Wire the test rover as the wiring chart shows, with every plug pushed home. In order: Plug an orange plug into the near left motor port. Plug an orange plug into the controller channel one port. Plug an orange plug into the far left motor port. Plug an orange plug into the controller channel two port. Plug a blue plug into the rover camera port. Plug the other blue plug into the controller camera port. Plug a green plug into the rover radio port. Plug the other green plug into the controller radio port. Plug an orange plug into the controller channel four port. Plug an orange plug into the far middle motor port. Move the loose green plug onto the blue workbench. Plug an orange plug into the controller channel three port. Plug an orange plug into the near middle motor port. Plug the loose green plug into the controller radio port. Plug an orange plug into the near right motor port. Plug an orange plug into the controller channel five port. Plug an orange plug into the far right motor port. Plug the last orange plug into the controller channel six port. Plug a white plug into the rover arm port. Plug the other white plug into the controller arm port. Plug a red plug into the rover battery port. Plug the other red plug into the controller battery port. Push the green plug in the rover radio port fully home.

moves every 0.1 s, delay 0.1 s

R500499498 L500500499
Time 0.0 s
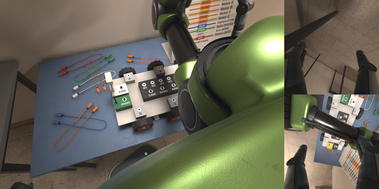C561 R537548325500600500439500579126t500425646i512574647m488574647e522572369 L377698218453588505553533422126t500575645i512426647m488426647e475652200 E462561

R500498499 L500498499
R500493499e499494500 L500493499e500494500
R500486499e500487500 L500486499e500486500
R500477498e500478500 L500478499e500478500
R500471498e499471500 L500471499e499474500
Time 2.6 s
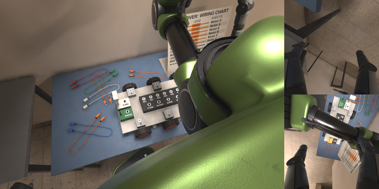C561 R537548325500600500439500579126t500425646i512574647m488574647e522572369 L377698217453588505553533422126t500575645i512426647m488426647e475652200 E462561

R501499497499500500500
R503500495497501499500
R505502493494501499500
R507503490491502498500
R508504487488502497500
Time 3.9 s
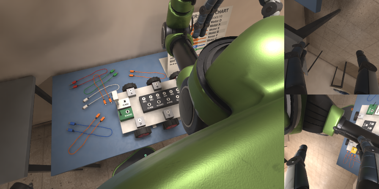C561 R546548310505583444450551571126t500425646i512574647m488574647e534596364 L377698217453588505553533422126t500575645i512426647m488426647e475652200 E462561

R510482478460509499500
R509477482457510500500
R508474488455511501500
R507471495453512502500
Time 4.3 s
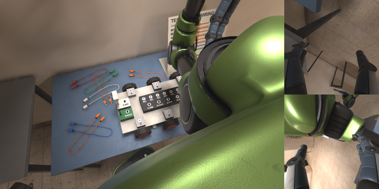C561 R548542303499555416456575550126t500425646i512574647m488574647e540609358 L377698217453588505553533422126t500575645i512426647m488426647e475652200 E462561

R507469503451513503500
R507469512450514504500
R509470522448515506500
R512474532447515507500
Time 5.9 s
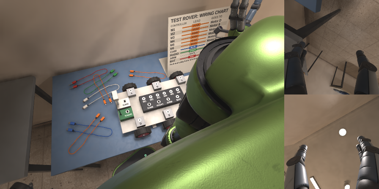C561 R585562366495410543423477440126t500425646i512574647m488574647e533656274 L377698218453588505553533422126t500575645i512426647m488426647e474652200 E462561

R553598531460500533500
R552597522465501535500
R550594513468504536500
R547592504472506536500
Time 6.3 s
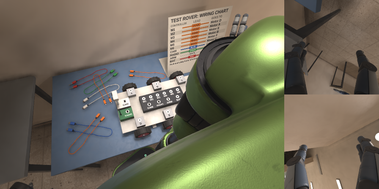C561 R600590375520434572438434457126t500425646i512574647m488574647e529656269 L377698218453588505553533422126t500575645i512426647m488426647e474652200 E462561

R543589496474509536500
R538586489476511535500
R533582482478512533500
R528576476479513530500
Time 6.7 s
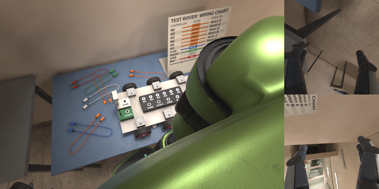C561 R615620374547470583468407485126t500425646i512574647m488574647e528656269 L376698218453588505553533422126t500575645i512426647m488426647e474652200 E462561

R523571472481514528500
R518564469483515526500
R514557468484515523500
R510550469486514521500
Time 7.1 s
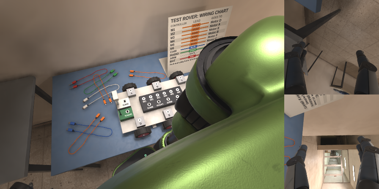C561 R623646364565508576501400509126t500425646i512574647m488574647e527656270 L376698218453588505553533422126t500575645i512426647m488426647e474652200 E462561

R507543470487512518500
R504536473489511515500
R502530476491510512500
R501523480493508510500
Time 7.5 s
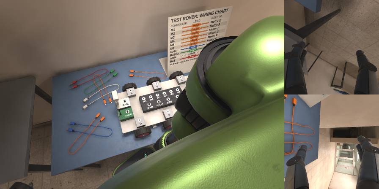C561 R625658356570527566519404520126t500425646i512574647m488574647e527656270 L376698218453588505553533422126t500575645i512426647m488426647e474652200 E462561

R501517485494506508500
R501510490496504505500
R500505494
R500502497
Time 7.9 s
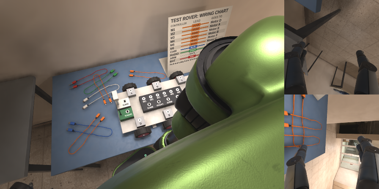C561 R625664351572537559528407524126t500425646i512574647m488574647e527656270 L376698218453588505553533422126t500575645i512426647m488426647e474652200 E462561

hold
hold
L494490497501499501500
L486479494503497503500
L468470488507490508500
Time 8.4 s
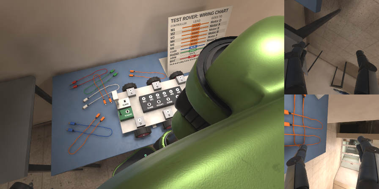C561 R625664350572537559529407524126t500425646i512574647m488574647e527656270 L376697218453588505553533422126t500575645i512426647m488426647e474652200 E462561

L452467482512483513500
L439469476516477518500
L434472471518474522500t500496500i500504500m500504500
L435475469519472523500t500488500i500512500m500512500
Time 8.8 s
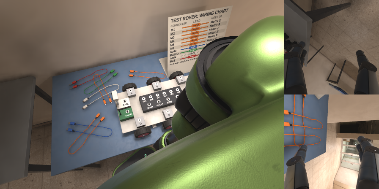C561 R625664350572537559529407524126t500425646i512574647m488574647e527656270 L363688213442581507559548434126t500575645i512426647m488426647e467654206 E462561

L439477468520471524500t500488500i500512500m500512500
L446477469520471524500t500489500i500511500m500511500
L454476468520471524500t500489500i500511500m500511500
L466471466520472524500t500489500i500511500m500511500
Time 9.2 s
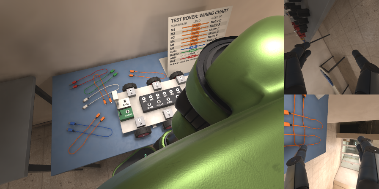C561 R625664350572537559529407524126t500425646i512574647m488574647e528656270 L343679203422562501559574467107t500563646i512439647m488439647e458656210 E462561

L477466464519473523500t500489500i500511500m500511500
L490467466515479518500t500489500i500511500m500511500
L500471470511485513500t500489500i500511500m500511500
L504480480t500489500i500511500m500511500
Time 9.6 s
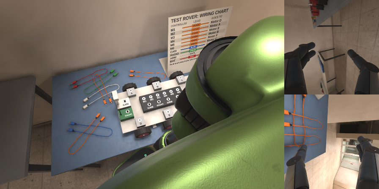C561 R625664350572537559529407524126t500425646i512574647m488574647e528656270 L333669192411543487543590500081t500550646i512452647m488452647e456656211 E462561

Lt500489500i500512500m500512500
Lt500496500i500503500m500503500
Lt500485497i500512498m500512498
Lt500497499i500502499m500502499
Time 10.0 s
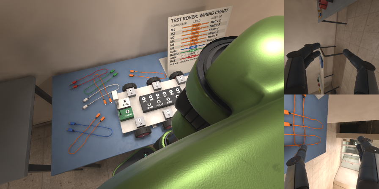C561 R625664350572537559529407524126t500425646i512574647m488574647e527656270 L334664187409538483538592507057t500538646i512463647m488463647e457656211 E462561

Lt500485497i500512498m500512498
Lt500503501i500499501m500499501 B499497496
B496487485
B490473469
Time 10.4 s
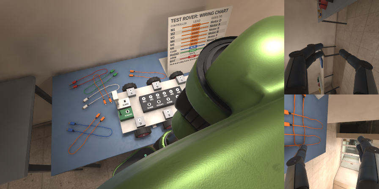C561 R625664350572537559528407524126t500425646i512574647m488574647e530656271 L334665187409538483538592507041t500529644i512470646m488470646e459656212 E462561

B485460454
B481450442
L506496501500499501500t500501500 B478443435
B476441431
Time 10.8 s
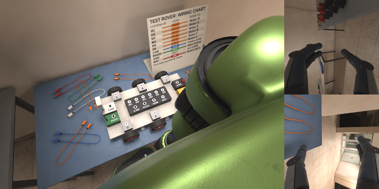C561 R626664351572537559528407524126t500425646i512574647m488574647e530656271 L335665188409538483538592507049t500533645i512468647m488468647e459656212 E462561

B477443433
L499501497 B480449440
B484458451
B489471465
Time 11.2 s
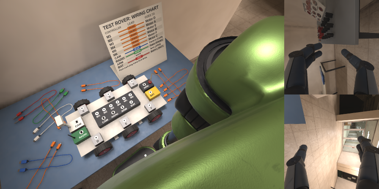C561 R624665350572538559529407524126t500425646i512574647m488574647e529656270 L333664187409538482537593508049t500534645i512468647m488468647e457656212 E462561

B494485481
hold
hold
hold
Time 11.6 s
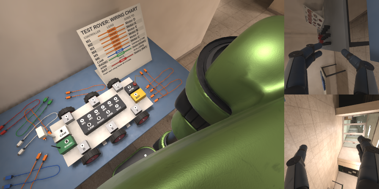C561 R624664350572537559529407524126t500425646i512574647m488574647e526656270 L333664187409538482537593508049t500534645i512468647m488468647e456656211 E462561

hold
hold
hold
hold
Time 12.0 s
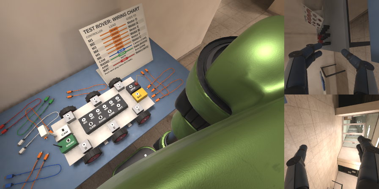C561 R625664350572537559528407524126t500425646i512574647m488574647e528656270 L334664187409538482537592508049t500534645i512468647m488468647e458656211 E462561

hold
hold
hold
hold
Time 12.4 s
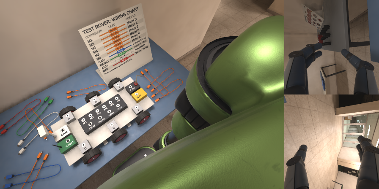C561 R625664350572537559528407524126t500425646i512574647m488574647e528656270 L334664187409538482537592508049t500534645i512468647m488468647e457656211 E462561

R501500500
hold
E512500
E539499
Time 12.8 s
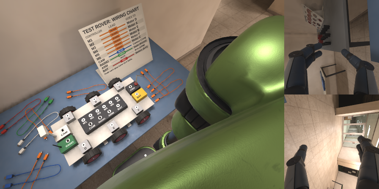C561 R625664350572537559529407524126t500425646i512574647m488574647e527656270 L334664187409538482537593508049t500534645i512468647m488468647e457656211 E462561

E573497
E603496
E616495
E608496
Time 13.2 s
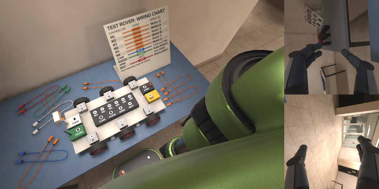C561 R653664309586537536534407515126t500425646i512574647m488574647e537656261 L327665236408538509538592497049t500534645i512468647m488468647e453656224 E479561

E580497
hold
hold
hold
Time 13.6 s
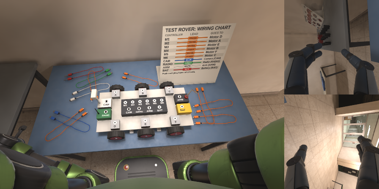C560 R669665257593537507537407503126t500425646i512574647m488574647e544656247 L337665290415538537535592485049t500534645i512468647m488468647e452656239 E497560

hold
hold
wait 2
B499503502
B497510508
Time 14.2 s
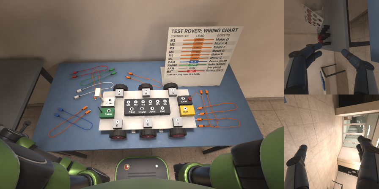C560 R670665253593537505537407502126t500425646i512574647m488574647e544656246 L338665294416538539535592484049t500534645i512468647m488468647e452656240 E499560

B494522517
B491534526
B488545534
B485554541
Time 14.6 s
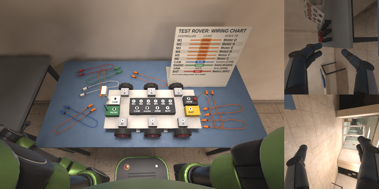C560 R669665253592538505538407503126t500425646i512574647m488574647e538656245 L337664293416538539534593484049t500534645i512468647m488468647e447656238 E498560

B482561546
B481565549
B480566551
B480566551
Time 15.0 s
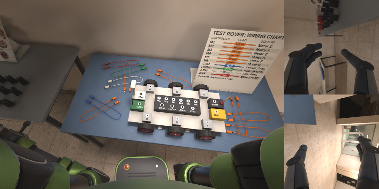C560 R670665252593537505537407503126t500425646i512574647m488574647e544656245 L338665293416538539535592484049t500534645i512468647m488468647e452656239 E499560

B481564550
B483559546
B485552540
B488543533
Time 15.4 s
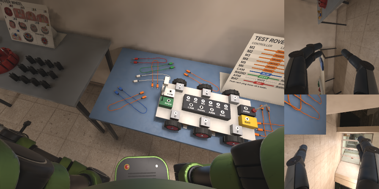C560 R670664253593537505537407502126t500425646i512574647m488574647e545656246 L339665294416538539535592484049t500534645i512468647m488468647e453656240 E499560

B491533525
B494521517
hold
hold
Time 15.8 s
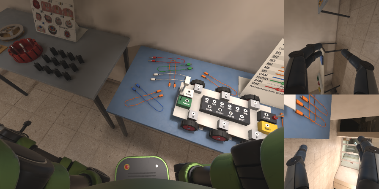C560 R671664253593537505537407502126t500425646i512574647m488574647e546656246 L340665294416538539535592484049t500534645i512468647m488468647e454656240 E499560

hold
hold
hold
hold
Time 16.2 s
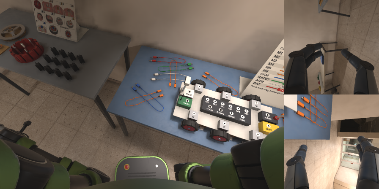C560 R669665253593538505537407503126t500425646i512574647m488574647e543656246 L338664294416538539534593484049t500534645i512468647m488468647e451656240 E498560

hold
hold
hold
L507503513500501500500
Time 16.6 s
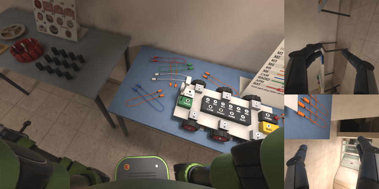C560 R670665253593537505537407502126t500425646i512574647m488574647e544656246 L339665294416538539535592484049t500534645i512468647m488468647e453656240 E499560

L514508527500502499500
L522513545499503498500
L528516557499504497500
L534518566499505496500
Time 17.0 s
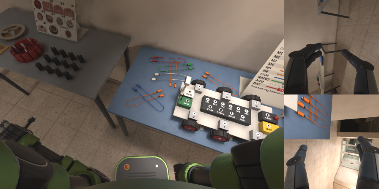C560 R670665253593537505537407502126t500425646i512574647m488574647e544656246 L343667303417539541535592483049t500534645i512468647m488468647e451657239 E499560

L538519569499506496500
L542520568498508495500
L545520567498509494500
L549520565498510493500
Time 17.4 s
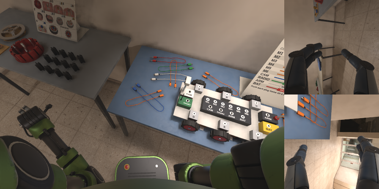C560 R670665253593537505537407502126t500425646i512574647m488574647e544656246 L353673322421543544538590480049t500534645i512468647m488468647e447657240 E499560

L552519562498511492500
L555517559498512492500
L557514557497514491500
L560513555497515490500
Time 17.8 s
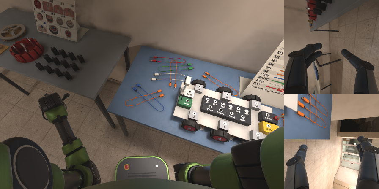C560 R670665253593537505537407502126t500425646i512574647m488574647e544656246 L372680345431551552542586472049t500534645i512468647m488468647e442657248 E499560

L563511553497517489500
L565511549496518488500
L568510545496519487500
L570510542495520486500
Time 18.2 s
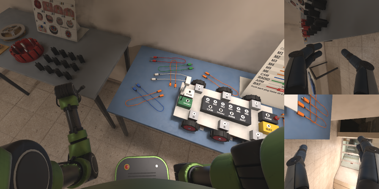C560 R670665253593537505537407503126t500425646i512574647m488574647e544656246 L393684363448560561546580461049t500534645i512468647m488468647e440656257 E499560

L572509539495521485500
L574507536495523484500
L576505532495524483500
L578503528495525483500
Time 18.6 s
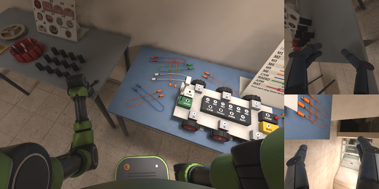C560 R670665253593537505537407503126t500425646i512574647m488574647e544656246 L417688375473570566547570446049t500534645i512468647m488468647e440654266 E499560

L579502524494525483500
L581501519494526482500
L581500515494526482500
L582500510494526482500
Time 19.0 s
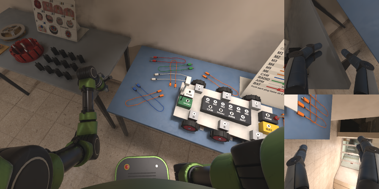C560 R670665252593537505537407502126t500425646i512574647m488574647e544656246 L443689383504576564541557429049t500534645i512468647m488468647e441651276 E499560

L582499505495525483500
L582498500495524483500
L581497495495523484500
L581496491495522484500
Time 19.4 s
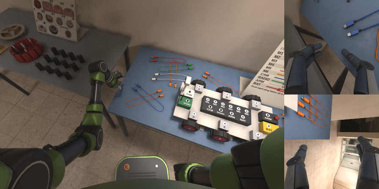C560 R670665252593537505537407503126t500425646i512574647m488574647e544656246 L467689385531577556531547418049t500534645i512468647m488468647e444648283 E499560

L581494489495521485500
L581495487495520486500
L580496485496519487500
L581500484496518487500
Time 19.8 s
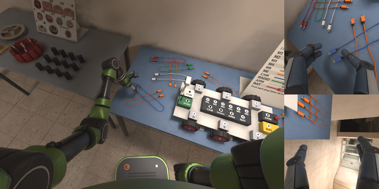C560 R670665252593537505537407502126t500425646i512574647m488574647e544656246 L494688382555573541518538409049t500534645i512468647m488468647e449645289 E499560

L579504484496517488500
L569510485497513491500
L555515487498509494500
L534516491
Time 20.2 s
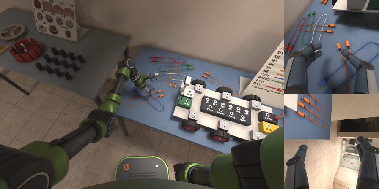C560 R670665252593537505537407502126t500425646i512574647m488574647e544656246 L523689376571566525503532405049t500534645i512468647m488468647e459639296 E499560

L518514494
L506510497
L502506498
hold
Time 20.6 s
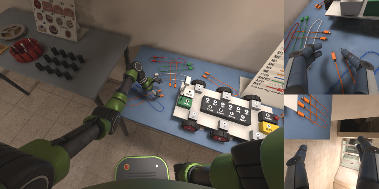C560 R670665252593537505537407502126t500425646i512574647m488574647e543656246 L529694374573565522501531405049t500534645i512468647m488468647e461638298 E499560

hold
hold
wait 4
L498499498
L498498498
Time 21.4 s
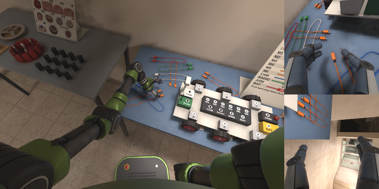C560 R670665252593537505537407502126t500425646i512574647m488574647e544656246 L530694374573565523502531405049t500534645i512468647m488468647e461638298 E499560

hold
hold
hold
L499490499
L499482499
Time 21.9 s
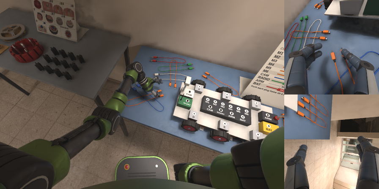C560 R670665252593537505537407502126t500425646i512574647m488574647e544656246 L529694374573565523502531405049t500534645i512468647m488468647e461638297 E499560

L499479501500497499500
L498485501500495499500
L498501502
L499514502
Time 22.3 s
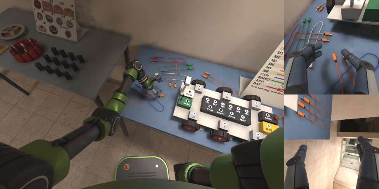C560 R670665252593537505537407502126t500425646i512574647m488574647e544656246 L529689374573564524504531405049t500534645i512468647m488468647e461639296 E499560

L499519501
L500517499
L499510499
L499505498
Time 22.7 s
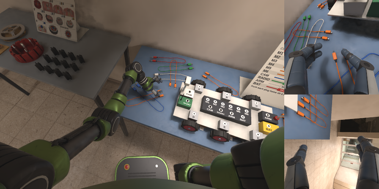C560 R670665252593537505537407503126t500425646i512574647m488574647e544656246 L529694375572564526506531405049t500534645i512468647m488468647e461639296 E499560

L499501499
hold
hold
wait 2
L498506499t500492500i500509500m500509500
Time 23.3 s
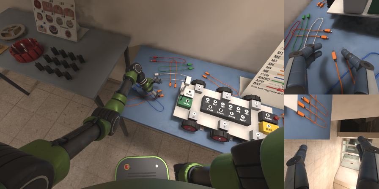C560 R670665252593537505537407502126t500425646i512574647m488574647e544656246 L529695375572564526506531405049t500534645i512468647m488468647e461639297 E499560

L497512498t500488500i500512500m500512500
L495520498t500488500i500512500m500512500
L495523499501500501500t500496499i500503499m500503499
L496524499t500488496i500510497m500510497
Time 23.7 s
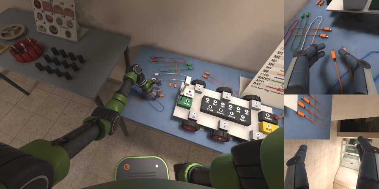C560 R670665252593537505537407502126t500425646i512574647m488574647e544656246 L529698375572564526506531405030t500524645i512477647m488477647e461638297 E499560

L497522499t500497499i500503499m500503499
L498518499t500489497i500509498m500509498
L498513499t500503502i500498501m500498501
L498508499t500497500i500503500m500503500
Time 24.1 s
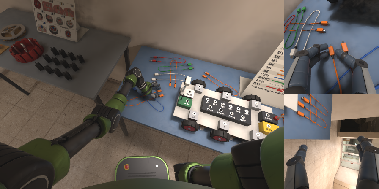C560 R670665252593537505537407502126t500425646i512574647m488574647e544656246 L528707375572564526506532405014t500515643i512485645m488485645e461636300 E499560

Lt500506503i500496502m500496502
Li500497501m500497501
Lt500506502
Lt500498501i500504500m500504500
